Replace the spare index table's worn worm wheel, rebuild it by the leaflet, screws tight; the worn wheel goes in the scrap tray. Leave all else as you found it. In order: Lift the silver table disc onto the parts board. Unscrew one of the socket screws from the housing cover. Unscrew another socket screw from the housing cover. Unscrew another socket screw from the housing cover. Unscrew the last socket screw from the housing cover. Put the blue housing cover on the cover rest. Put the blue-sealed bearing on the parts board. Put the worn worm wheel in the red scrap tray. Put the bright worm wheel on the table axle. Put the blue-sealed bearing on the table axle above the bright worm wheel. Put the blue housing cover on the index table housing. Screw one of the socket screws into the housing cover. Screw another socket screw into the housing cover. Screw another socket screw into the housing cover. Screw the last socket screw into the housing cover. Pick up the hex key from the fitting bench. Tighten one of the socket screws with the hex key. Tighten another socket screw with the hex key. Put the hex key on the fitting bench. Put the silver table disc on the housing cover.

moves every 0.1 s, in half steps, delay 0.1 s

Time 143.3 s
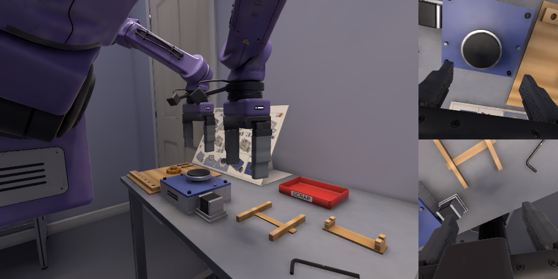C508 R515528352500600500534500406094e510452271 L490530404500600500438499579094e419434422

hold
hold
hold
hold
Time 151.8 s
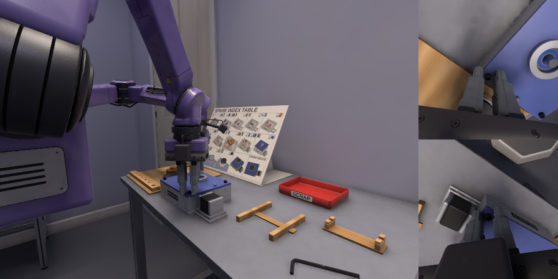C508 R485549376500600500402500517018e463425333 L488549421499600500460500409017e416479461

R500500500500402500500 L500500500502402499500e503470492
R500500500500362500500 L500500500502364499500
R500500500500352500500e576502472 L500500500500352500500e502458487
R498500501501348502500 L500500500500350500500
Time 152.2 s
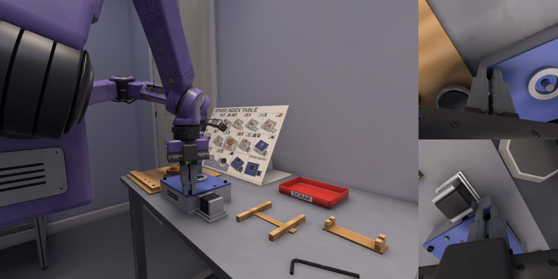C508 R485549376501600500407501464009e468425331 L488549421500600500512500401008e416475460

R498500501499348503500 L500500500500348500500e506454481
R498500501499348503500 L500500500500350500500
R498500501499348503500e585524465 L500500500500350500500
R498500501499348503500 L500500500500350500500
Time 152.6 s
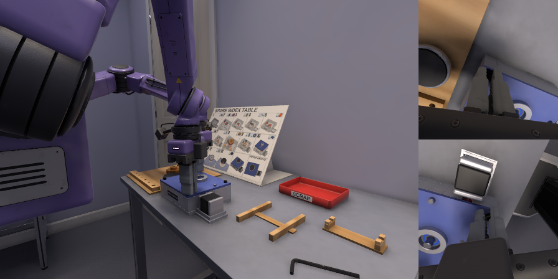C508 R485549376501600500469500405009e480426326 L488549421500600500585500447008e417467457

R497500499499348503500e591536462 L500500500501348502500e510450468
R497500499499348503500 L500500500501348502500
R497500499501348502500e589548463 L500500500501350502500
R497500499499348503500 L500500500500350500500
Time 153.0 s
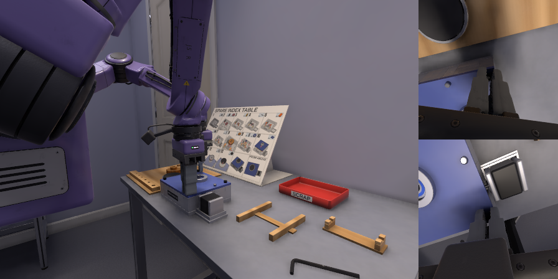C508 R485549376501600500554499416009e494432320 L488549421500600500595500532008e418458452

R499500498499348503500e579560466 L500500500500350500500e511450452
R499500498498350501500 L500500500500348500500
R499500498500350500500e567564469 L500500500500348500500
R499500498500348500500 L500500500501350502500
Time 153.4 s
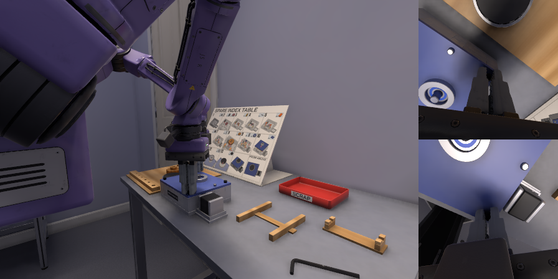C508 R485549376500600500599500488009e507440315 L488549421500600499535501594008e420449444

R499500498501348502500 L500500500501350502500e516458435
R499500498498348501500 L500500500501350502500
R499500498498348501500e544562480 L500500500502350499500
R499500498500348500500 L500500500502350499500
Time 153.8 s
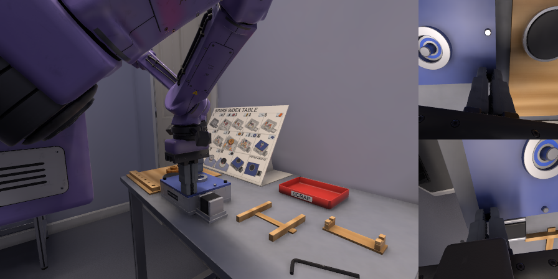C508 R485549376500600500572500570009e517451311 L488549421500600499450501586008e423442433

R502500499500350500500e534562482 L500500500503350501500
R502500499500350500500 L500500500501350502500
R500500500500350500500e526556489 L500500500501350502500e517486428
R500500500500350500500 L500500500500350500500e513490439
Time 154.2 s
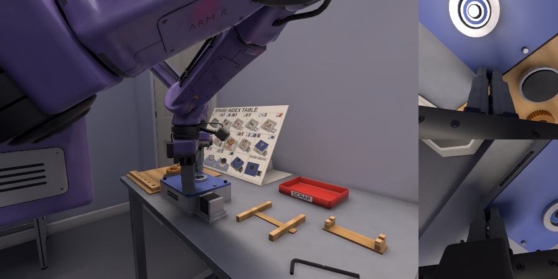C508 R485549376500600500491500600009e522460308 L488549421500600499401500516008e425437420

R500500500500366500500 L500500500502366499500e506494468
R500500500500448500500 L500500500502448499500e498500513
R500500500500542500510 L500500500500542500510
R500500500500614500500e485462506 L500500500500614500500
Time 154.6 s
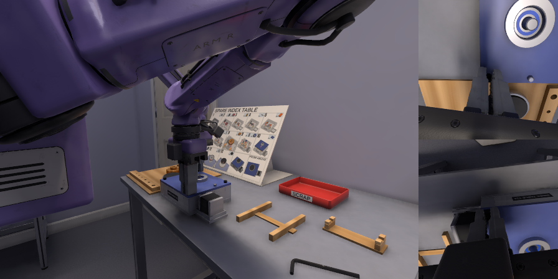C508 R485549376500600500437500577009e525468307 L488549421500600500410500457008e427436413

R500500500500642500500 L500500500498644501500
R500500500500650500500e478452509 L500500500500652500500e482524579
R500500500500652500500 L500498500500652500500
R500500500500652500500e472448515 L500498500499650498500
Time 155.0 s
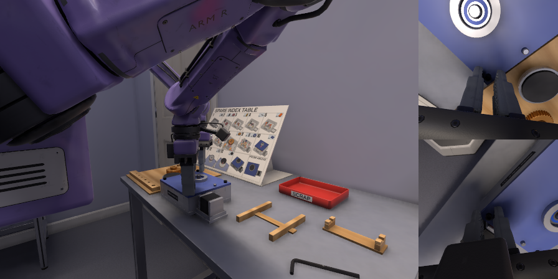C508 R485549376500600500512500599018e522461308 L488549421500600500407500536018e424439425

R500500500500650500500 L500500500500650500500
R500498500500650500500e463444515 L500500500500650500500e484544574
R500498500500650500500 L500500500500650500500
R500498500500652500500e454442520 L500500500500650500500
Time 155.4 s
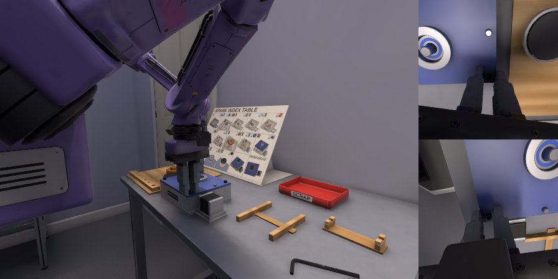C508 R485549376500600500584500554018e517451311 L488549421500600500469500595018e422444437

R500500500500650500500 L500500500500650500500
R500500500500650500500e442444523 L500500500500650500500e487554554
R500500500500650500500 L500500500500650500500
R500498500500650500500e431446527 L500500500500650500500
